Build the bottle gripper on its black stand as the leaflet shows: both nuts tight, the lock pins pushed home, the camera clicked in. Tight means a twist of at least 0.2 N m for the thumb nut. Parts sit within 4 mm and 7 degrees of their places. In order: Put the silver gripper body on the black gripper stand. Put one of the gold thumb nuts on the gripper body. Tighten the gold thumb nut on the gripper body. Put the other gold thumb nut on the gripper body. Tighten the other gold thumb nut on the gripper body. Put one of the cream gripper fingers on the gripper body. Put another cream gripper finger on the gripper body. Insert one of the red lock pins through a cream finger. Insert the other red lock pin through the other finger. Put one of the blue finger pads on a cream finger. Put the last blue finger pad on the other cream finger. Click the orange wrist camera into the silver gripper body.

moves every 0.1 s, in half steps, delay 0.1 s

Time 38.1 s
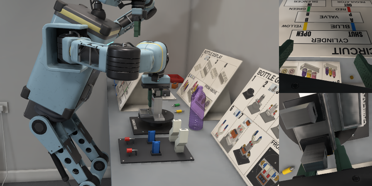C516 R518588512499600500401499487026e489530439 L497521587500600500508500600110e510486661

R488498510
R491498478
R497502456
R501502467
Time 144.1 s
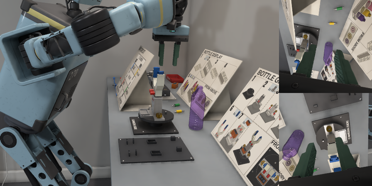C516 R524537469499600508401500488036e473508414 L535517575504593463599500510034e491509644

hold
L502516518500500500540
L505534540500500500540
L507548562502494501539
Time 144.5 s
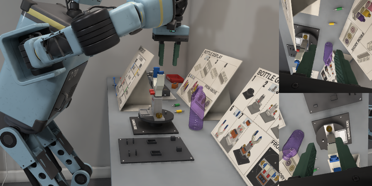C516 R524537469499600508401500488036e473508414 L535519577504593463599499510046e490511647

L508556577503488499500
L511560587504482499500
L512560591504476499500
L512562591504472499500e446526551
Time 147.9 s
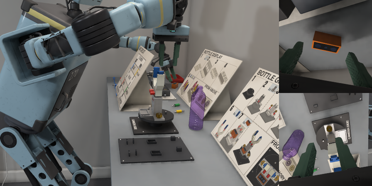C516 R524537469499600508401500488036e473508414 L558595653541589481543499590078e460536672

L518538492
L510522495
hold
hold
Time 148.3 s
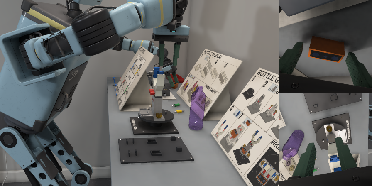C516 R524537469499600508401500488036e473508414 L561601652541589481543499590078e463537671

L498500499500500500460
L500500500500500500460
L500500500500500500460
L500500500500500500460
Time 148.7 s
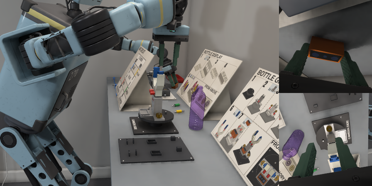C516 R524537469499600508401500488036e473508414 L560601652541589481543499590055e463537671

L500500500500500500490
L500500500500500500490
L500500500500500500490
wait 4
L500478500
L501456498498500499500
L498430495487502500500
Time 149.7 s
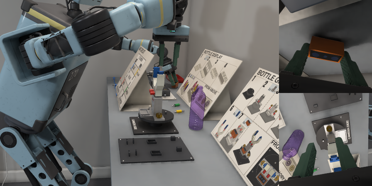C516 R524537469499600508401500488036e473508414 L561598652541589481543499590055e462537671

L495414490476504502500
L490402481467504503500
L485398469463504504500
L481398459464502504500
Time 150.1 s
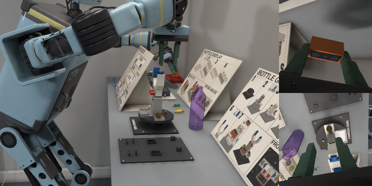C516 R524536469499600508401500488036e473508414 L558576648538583460545520587055e460533672

L476404449469500504500e487480506
L471412439475496504500
L467424431483494505500
L468438423494494506500
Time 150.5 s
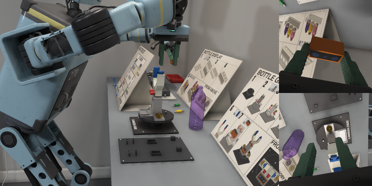C516 R524537469499600508401500488036e473508414 L552557635537576447542537583055e457530674

L470446417502492505500
L469456415509490503500
L469464415516490504500
L468470412520488503500
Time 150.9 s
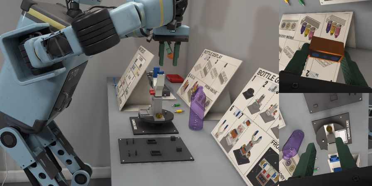C516 R524537469499600508401500488036e473508414 L546548619538579453536534587055e457528674

L467474408525486502500e543476481
L468480406528484504500e560468468
L470482406529484502500e575466457
L472488411527486501500e576466449
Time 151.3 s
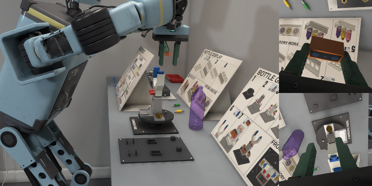C516 R524536469499600508401500488036e472508414 L539542600541587473526517595055e466523669

L473492420525488501500
L477488434520490499500
L483494453511492500500
L491494478504496499500
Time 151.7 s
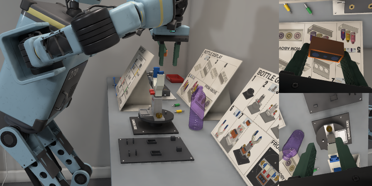C516 R524537469498600508401500488036e472508414 L533540583543590493517500599055e483515656

L496498494
hold
hold
hold
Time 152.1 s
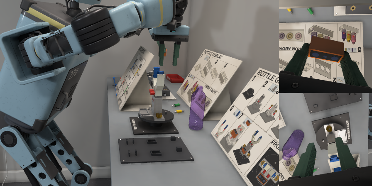C516 R524536469499600508401500487036e472508414 L532540582543590493516499599055e484515655

B501495500
B503486500
B505478499
B506474499
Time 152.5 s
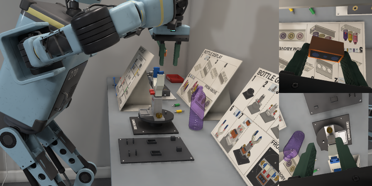C516 R525536466499600508401500487036e473507412 L533540579543590493516500599055e484515652

B505473499
B505477499
B503485499
B501494500
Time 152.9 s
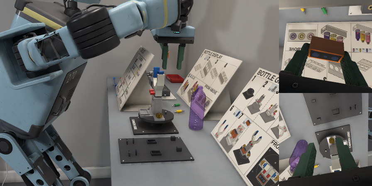C516 R526537453499600508401500488036e474508400 L534540567543590493517499599055e486515641

L501500504
hold
hold
hold
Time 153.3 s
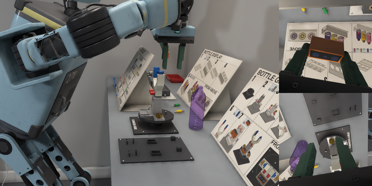C516 R526536454499600508401500488036e474508399 L534540567543590493517500599055e486515639

hold
hold
hold
hold
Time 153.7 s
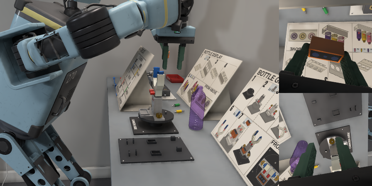C516 R526537453499600508401500488036e474508399 L534540567543590493517499599055e486515639

hold
L488490485499498504500
L473480469497498508500
L457466448496498511500
L445456434492496516500
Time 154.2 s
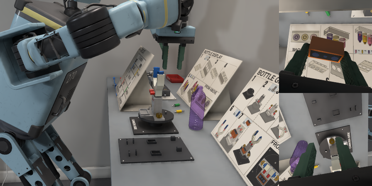C516 R526536454499600508401500488036e474508399 L531537562540591493516501599055e489512635

L442452420490494522500
L442456413491494524500e534454434
L441462409492496523500
L440468406492494523500
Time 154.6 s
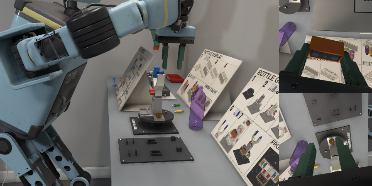C516 R526537453499600508401500488036e474507399 L519528547527596488511509599055e495505625

L443484403493492519500
L448500403495492513500
L453524405497492508500e522482421
L462544410501490503500e518486419
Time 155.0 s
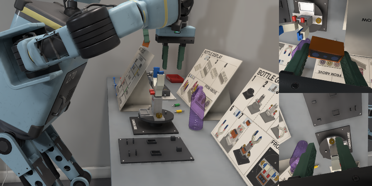C516 R526537453499600508401500488036e474507399 L507525526515598486504514599055e501498607

L477568417506490496500
L490584428508490488500
L498594440509490482500
L505598451509490480500
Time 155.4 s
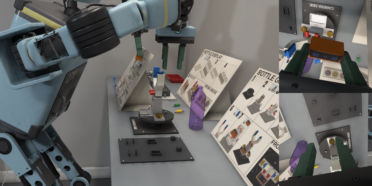C516 R526537453499600508401500488036e474507399 L501538509518598491497510599055e505497589

L512600460510492478500
L516602467511492476500e505522432
L520604475510492478500e503526437
L523600483507494479500e504534446
